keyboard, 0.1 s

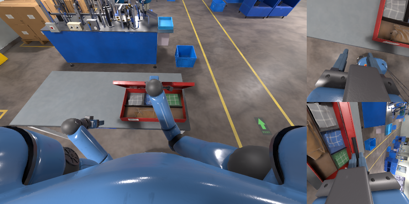R 4 496 457, 0 66 75, 1 -75 66, 10. L -379 665 250, 0 91 42, 100 0 0, 59. Base. Head 0 58. Camera 1671, 0 85 53, 100 0 0

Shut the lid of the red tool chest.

R> d1 f7 s7 x3
